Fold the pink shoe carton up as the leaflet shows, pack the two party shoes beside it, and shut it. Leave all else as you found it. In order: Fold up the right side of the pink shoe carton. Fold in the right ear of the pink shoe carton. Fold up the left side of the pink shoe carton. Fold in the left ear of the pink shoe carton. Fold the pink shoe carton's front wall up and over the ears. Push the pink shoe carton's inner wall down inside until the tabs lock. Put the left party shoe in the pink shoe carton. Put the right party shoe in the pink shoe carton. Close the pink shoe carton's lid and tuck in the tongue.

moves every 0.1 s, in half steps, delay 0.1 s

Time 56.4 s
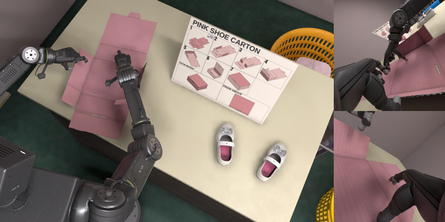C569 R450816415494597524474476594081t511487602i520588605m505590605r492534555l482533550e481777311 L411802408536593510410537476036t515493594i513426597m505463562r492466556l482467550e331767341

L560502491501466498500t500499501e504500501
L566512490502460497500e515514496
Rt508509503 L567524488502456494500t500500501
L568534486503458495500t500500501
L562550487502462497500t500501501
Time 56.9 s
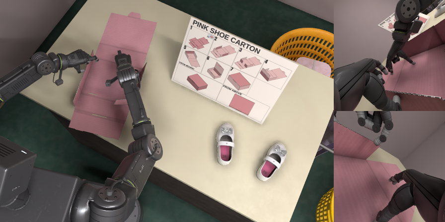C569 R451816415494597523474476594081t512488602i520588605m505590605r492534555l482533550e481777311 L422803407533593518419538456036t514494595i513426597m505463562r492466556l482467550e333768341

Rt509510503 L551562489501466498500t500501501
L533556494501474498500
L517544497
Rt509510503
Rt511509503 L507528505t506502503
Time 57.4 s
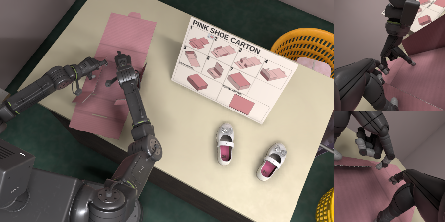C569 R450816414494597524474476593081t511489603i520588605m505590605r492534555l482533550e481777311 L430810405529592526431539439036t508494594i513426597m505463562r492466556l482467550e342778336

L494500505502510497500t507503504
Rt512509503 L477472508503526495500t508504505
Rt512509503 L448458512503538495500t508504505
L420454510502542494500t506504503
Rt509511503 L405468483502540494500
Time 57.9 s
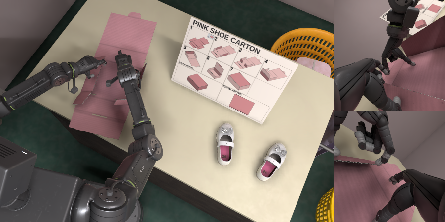C569 R451816415494597523474476594081t514488602i520588605m505590605r492534555l482533550e481777311 L426807406533592522423540451039t515496598i513426597m505463562r492466556l482467550e333769341

L406486447503536492500t499500499
L419500410502530490500t497499498
Rt509511503 L429508388504524488500t496499498
L436510378504520488500
Rt509511503 L440510380504514488500
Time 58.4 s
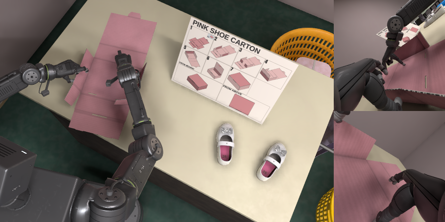C569 R451816414494597523474476594081t513488603i520588605m505590605r492534555l482533550e481777311 L409804392543589516416546470039t514496597i513426597m505463562r492466556l482467550e312765330

L457506414501510491500
L479504454
Rt509512503 L494502484
hold
hold
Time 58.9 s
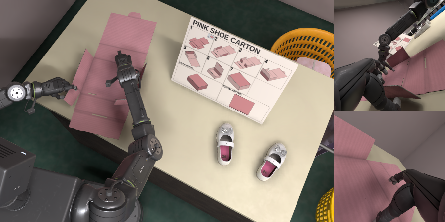C569 R451816414494597523474476594081t513488603i520588605m505590605r492534555l482533550e481777311 L402805378548587515417550475039t513496596i513426597m505463562r492466556l482467550e305765322

hold
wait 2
Rt509513504 L501502503
hold
hold
L500502500
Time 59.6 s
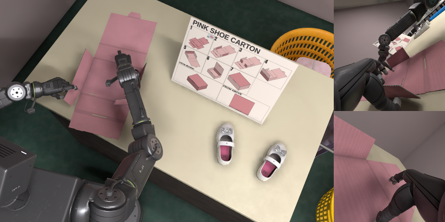C569 R451816414494597523474476594081t513488603i520588605m505590605r492534555l482533550e481777311 L402806378548587515417550475039t513496596i513426597m505463562r492466556l482467550e305765322

hold
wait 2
L529498483500496500500
L554496467500490500500
L576494465500486500500
L580494475501480498500
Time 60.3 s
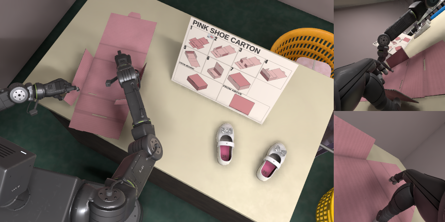C569 R451816414494597523474476594081t512488603i520588605m505590605r492534555l482533550e481777311 L406806376547587516417549473039t513496596i513426597m505463562r492466556l482467550e306765324

L581496493501474498500
L576498509501468498500
L570498529500462500500t500499499
L565500547500460500500
Rt509512503 L556502563500460500500
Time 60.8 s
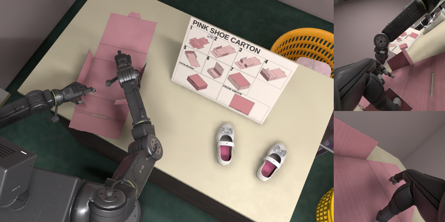C569 R451816414494597523474476594081t513489603i520588605m505590605r492534555l482533550e481777311 L422805375544586524424550459039t512496596i513426597m505463562r492466556l482467550e320780320

L546506574500462500500
L532510580500464500500
Rt509512503 L517514585502464501500
L500514585502466501500
L487514579502472501500
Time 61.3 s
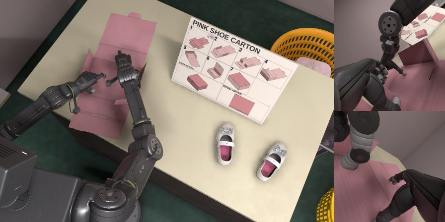C569 R451816414494597523474476594081t513488603i520588605m505590605r492534555l482533550e481777311 L431806391537586534438550440038t513495595i513426597m505463562r492466556l482467550e341791318

L486510556500480500500
L490506525500492500500t500500501
Rt508513503 L502500480500504500500
L508498440502514501500
L501492411502522501500
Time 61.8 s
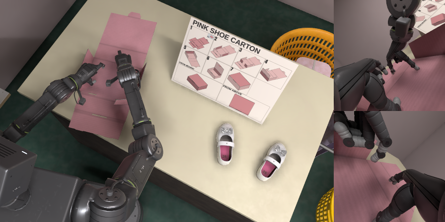C569 R451816414494597523474476594081t513488603i520588605m505590605r492534555l482533550e481777311 L429807400532586539445550433038t513496596i513426597m505463562r492466556l482467550e347792319

L485486402499526502500
L467476411495526504500
R499516502 L456466426492522509500
R506502516t508513504 L465460424486518513500e435468513
R519488533508504503500 L478460416486514517500
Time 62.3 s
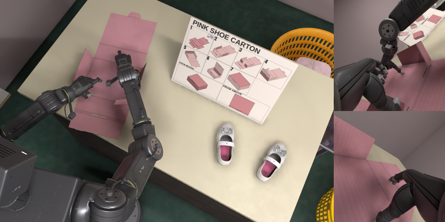C569 R451816414494597523474476594081t513488603i520588605m505590605r492534555l482533550e481777311 L426803382536587532434549442038t513496596i513426597m505463562r492466556l482467550e334791314

R531480553512506504500 L486476408488512514500
R539478559512506504500t501509502 L485498402490508510500
R532490544509506501500t495495499 L481520397494508505500
R522506525t493490498 L477536396
R512520511t493490497 L476546401499506502500
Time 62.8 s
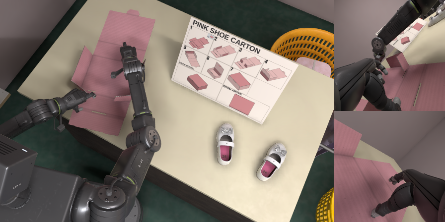C569 R456813424493596527477472593076t519500606i520588605m505590605r492534555l482533550e479771317 L422800363531592523426538444038t513496596i513426597m505463562r492466556l482467550e325789311

R507524505t496494498 L477554411
Rt498497499 L483564430
R504520498t497497499 L491572453
Rt496497499 L499564477
L502546494
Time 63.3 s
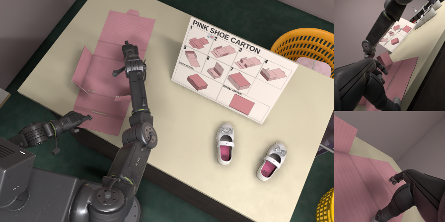C569 R457815426494596528478471593081t515492604i520588605m505590605r492534555l482533550e477769320 L418812346531592522425538446038t513496596i513426597m505463562r492466556l482467550e319790295

Rt495496499 L502524501
hold
Rt494496498 L502502501500502500500
hold
Rt494495498 L503500499
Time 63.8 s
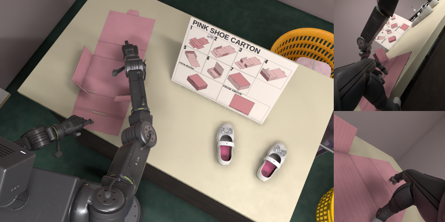C569 R457815426494596527479472594081t515491604i520588605m505590605r492534555l482533550e476768320 L418818345531593522425538446038t513496596i513426597m505463562r492466556l482467550e319791293

R506516495t493495498
hold
hold
L504500501
Rt492495498
hold
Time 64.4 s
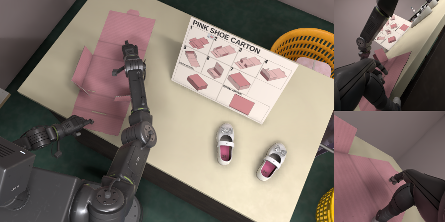C569 R457815426494596527479472594081t514490604i520588605m505590605r492534555l482533550e476768320 L418818345531593522424538447038t513496596i513426597m505463562r492466556l482467550e319791293

Rt492495497
Rt491495497
hold
Rt491494497
L495498507
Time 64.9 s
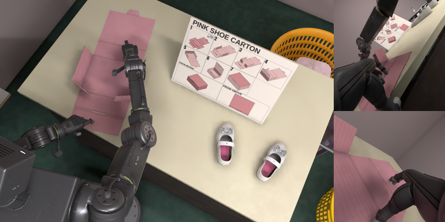C569 R457815426494596527479472594081t514490603i520588605m505590605r492534555l482533550e476768320 L418818345531593522424538447038t513496596i513426597m505463562r492466556l482467550e319791293

Rt491494497 L481498524500498500500
Rt490494497 L478500536
L486500534
L498500523
L506500516
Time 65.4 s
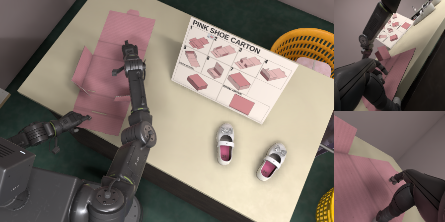C569 R457815426494596527479472594081t513490603i520588605m505590605r492534555l482533550e476768320 L415818350531593522425538446038t513496596i513426597m505463562r492466556l482467550e317789296

Rt491495497 L506498509
L504494508
L504490505
Rt493496498 L504486505t499499499
L504478508t498498499
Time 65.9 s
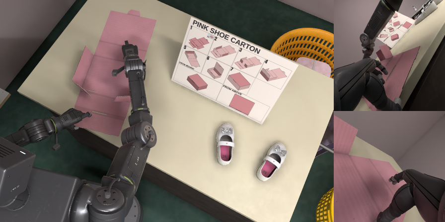C569 R457815426494596527479472594081t511488603i520588605m505590605r492534555l482533550e476768320 L415817352531593522425538446039t514497596i513426597m505463562r492466556l482467550e317788298

R506516495504498501500t494497498 L503468509
L505454513
Rt498498499 L507440517t497498500
L512428528t497497500
Rt500499500 L515416542
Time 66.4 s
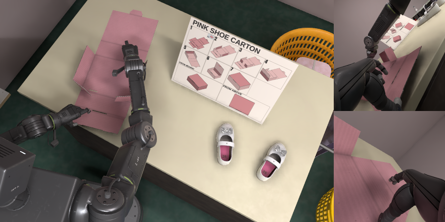C569 R457815426494596527479472594081t508487602i520588605m505590605r492534555l482533550e476768320 L416810354531593522425538446039t514497596i513426597m505463562r492466556l482467550e317788302

Rt501499500 L519412557t497497499
Rt502500500 L521416568t497497499
Rt502500500 L524426578t497497499
Rt503500501 L526434586t497498500
L523450572
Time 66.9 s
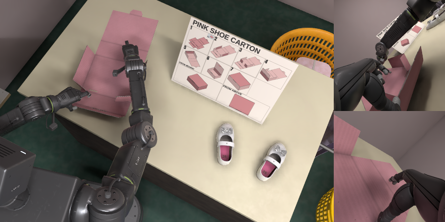C569 R458815426494596527478472594081t509488602i520588605m505590605r492534555l482533550e476768320 L419793366531593522425538446037t512495595i513426597m505463562r492466556l482467550e322784317

Rt503501501 L515470545
Rt504502501 L506488519t499500500
hold
Rt504502501 Lt500500501
Rt505502501
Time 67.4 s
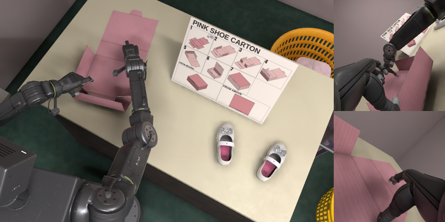C569 R458815426494596527478472594081t510488603i520588605m505590605r492534555l482533550e477768320 L422786375531593522425538446037t511494595i513426597m505463562r492466556l482467550e327781325

Lt501500501
Rt506503501 Lt501500500
L500502500
hold
Rt506503502 L499502502
Rt507504502
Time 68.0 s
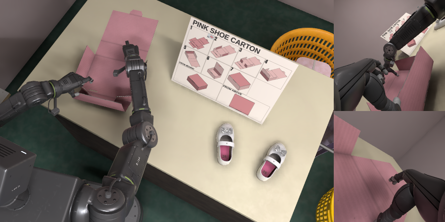C569 R458815426494596527478472594081t511488602i520588605m505590605r492534555l482533550e477768320 L421786375531593522425538446038t513496596i513426597m505463562r492466556l482467550e327781325

hold
Lt499500500
hold
Rt508504502 L504500505
L513494534500502500500
L524490563500504500500
L531502585500508500500
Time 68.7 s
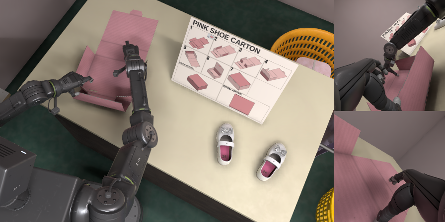C569 R458815426494596527478472593081t511489603i520588605m505590605r492534555l482533550e477768320 L422786378531593522424538446038t513496596i513426597m505463562r492466556l482467550e329780328

R499516497 L530520589500510500500
Rt508504502 L527532584500514500500
L521534575501514498500
L519532567503516499500
Rt508505502 L517532560503516499500
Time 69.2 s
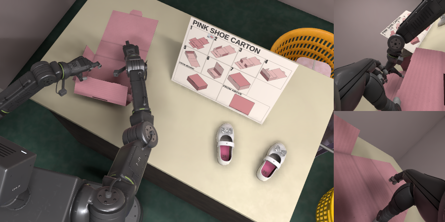C569 R458815426494596527478472593081t512489603i520588605m505590605r492534555l482533550e477768320 L428790394532593519420537452038t513495596i513426597m505463562r492466556l482467550e335776335

L517538556500518500500t499501500
L516542547500518500500
Rt508505501 L511540530500518500500
L506530512501516498500t499502500
Rt508505501 L502518501
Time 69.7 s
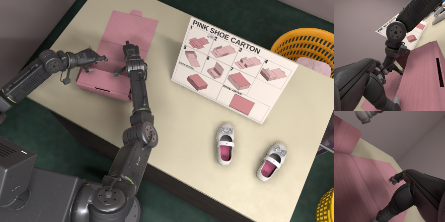C569 R458815426494596527478472593081t513489603i520588605m505590605r492534555l482533550e477768320 L431797405534593514415537463037t512494596i513426597m505463562r492466556l482467550e342773341

hold
Rt509505502 L500504500500502500500
L500504500t500502500
Rt507505502
Lt500503501
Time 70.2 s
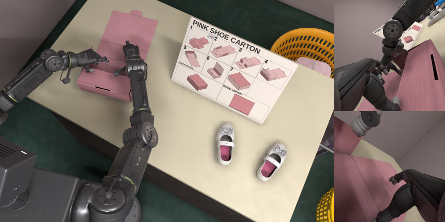C569 R458815426494596527478472593081t513489603i520588605m505590605r492534555l482533550e477768320 L431799405535593513413538467037t512494595i513426597m505463562r492466556l482467550e343773341

R499494497506504502500t502507502i500494501m500494500 L500506500502502501500
R502452497506510502500t500511502i500489501m500489500 L500514500501504503500
R504416491508514503500t500513501i500489500m500489500 L501522498499506504500
R503394478506516502500t499511500m500489500 L501528496499508504500t499504501
R499402453504518501500t499509499i500494499m500488500 L501536491498510506500t498505502
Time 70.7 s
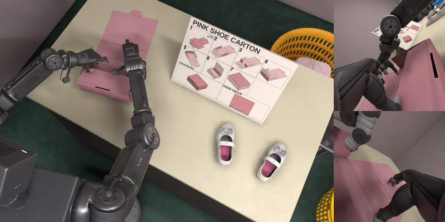C569 R458807425495595529482470594063t513501605i520576606m505579605r492534555l482533550e481771317 L431800405534593512412536469036t514493594i513426597m505463562r492466556l482467550e344772342

R491420428504520501500t500511500i500489500m500488500 L504546488496514509500
R482438407503520499500t500502500i500499500m500498500 L503554482495516511500t498508503
R474452394503520499500t501513499i500494500m500495499r500500499l500500499 L503562478496518512500
R467468387502520501500t500501500i500498500m500497500r500500501l501500500 L502564480496516509500t501511505
R456482384502520501500t500503500i500496500m500495500r500500501 Lt503514506
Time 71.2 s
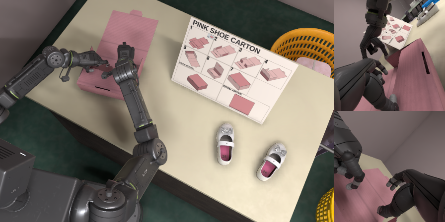C569 R455791408499594533496467594041t513514604i520568606m505567605r492534555l482533550e486781305 L431801403526596507406527478031t508488591i513426597m505463562r492466556l482467550e347769345

R513514538497494501500t500507499i500496499m500496499r500500501 L502504508499498497500t506515505i500502498
Rt502526493i499488497m500489496r500500498l500500498 Lt507516505
R532516583t504539484i498480495m500482493 Lt509517504
Rt504534482i498480494m499482493r500500497 Lt507516502
Rt502518490i499487496m499489496r500500498l501500498 Lt504514502
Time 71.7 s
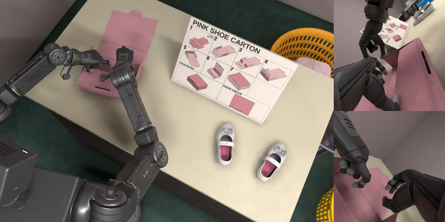C569 R456793410498595532495468595004t515537599i519554603m505554602r492534554l482533549e485780307 L431801404524597506406524478034t514492594i513428595m505463562r492466556l482467550e347769345

Rt501507497m500497500r500500498 L497510491t503514501
Rr500500498l501500498 L499510494
Rt501507496r500500498l500500498 L499510497t502512500
Ri499491497r500500498l500500498 L499508497t501511500
Rt501507495r500500498l500500498 L498506496
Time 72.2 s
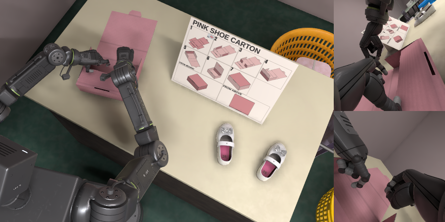C569 R456792410498595533495467594000t515546595i519550602m505545599r492533551l483533546e486780307 L432800404525597507406526478037t515495595i513428595m505463562r492466556l482467550e347769345

Rr500500498l500501498 L498504496t501510499
Rr500501498 L497504498t501509499
L498502499t501506499
Rl500501499 L499500497t501504499
Rt498477509i502507503m501512506r500500505l500499505 L499500497500500500500t501503498
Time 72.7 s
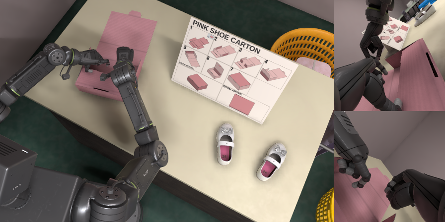C569 R456792410498595533495467594000t515546595i518550603m505545599r492534548l482534543e486780307 L432800404525596507406526478042t515500594i513428595m505463562r492466556l482467550e346769345

Rt497469509i502512502m501518506 Lt501501499
Ri501512502
hold
Ri500503500r500500502l500500502 Lt500501500
hold
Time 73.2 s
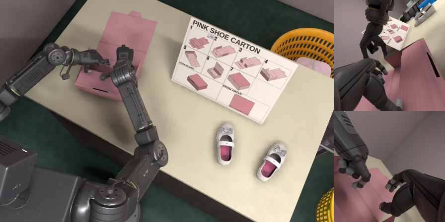C569 R456792410498595533495467594033t512516604i520562605m506563605r492534553l482533548e486780307 L432800404525597507406526478043t516501593i513428595m505463562r492466556l482467550e346769345

R491498484501504498500t500498500i500502500m500502500
R473494455501510498500r500500501
R455492428503514499500 Lt500501500
R448494410503518499500
R446498406504518501500
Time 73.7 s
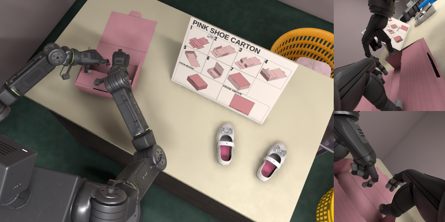C569 R452791403501594534500466594038t512514604i520564605m506565605r492534555l482533550e484783304 L432800404525597507406526478043t516502593i513428595m505463562r492466556l482467550e346769345

R445506408504518501500
R446512414504516501500
R449518416504514501500e469534447
R457516429503512499500e475526456
R471510453503508499500 Lt499501501
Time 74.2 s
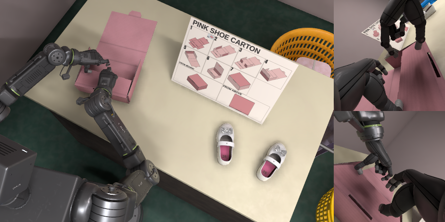C569 R441793384504593537511463592038t512514604i520564605m506565605r492534555l482533550e478792292 L432800404525597507406526478043t516502593i513428595m505463562r492466556l482467550e346769345

hold
hold
Lt500501500
hold
hold
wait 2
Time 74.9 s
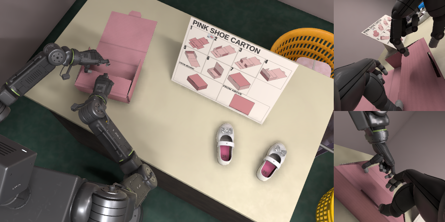C569 R439794380506593537513462592038t512514604i520564605m506565605r492534555l482533550e476794288 L432800404525597507406526478044t516502594i513428595m505463562r492466556l482467550e347769345

R499498497
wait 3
R498514499 Lt500501500
R498528499
R500536500 L501492498
R500530500 L499484497
R501518498 L499476497
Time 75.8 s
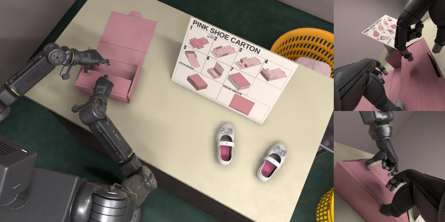C569 R438798380506593537513463592038t512514604i520564605m506565605r492534555l482533550e476795287 L432799404525597507406526478044t516503594i513428595m505463562r492466556l482467550e347769345

L499472497
L502478497
hold
R500500500
Rm499500500 Lt498494501
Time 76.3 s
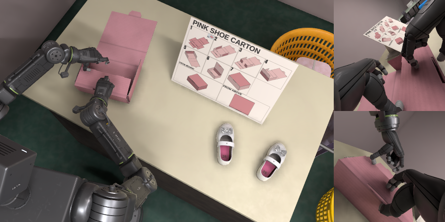C569 R438800380506593537513462592038t512514604i520564605m506565605r492534555l482533550e476795286 L432796403525597507406526478045t516503594i513428595m505463562r492466556l482467550e346767346

Lt498492501
Lt498492500
Lt498496500
hold
L499496497t499499500
hold
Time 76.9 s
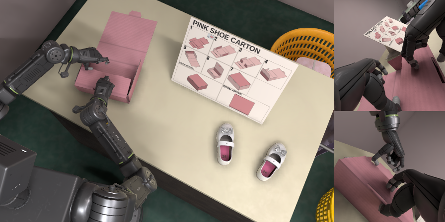C569 R438800380506593537513462592038t512514604i520564605m505565605r492534555l482533550e476795286 L432796403525596507406526478036t513494594i513428595m505463562r492466556l482467550e346767346

hold
hold
L499498497
Rm500500501 L498502496
L495506494
R500502500 L493510493500502500500
